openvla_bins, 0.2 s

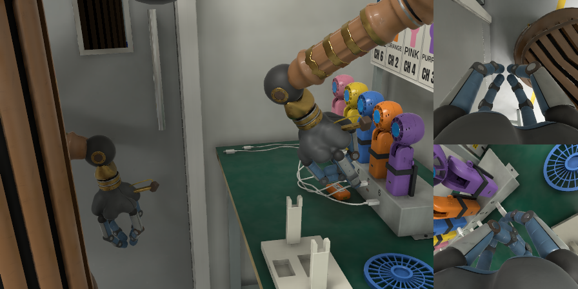R 306 78 1013, 61 70 37, -78 61 13, 0, tips 0 34 114, 9 3 177, -1 -9 140, -8 3 177. L -249 263 1269, 16 87 46, 82 14 -56, 16, tips 0 18 179, 18 0 178, 0 -18 179, -17 0 178. Base. Camera 1386, -4 -92 -38

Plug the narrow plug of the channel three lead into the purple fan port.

143 126 129 127 127 136 0 128 128 128 128 128 128 128 128 128 128 128 128 128 128 128 128 128 128 21 128 128 128 128 128 128 128 128 128 128 128 128 128 128 128
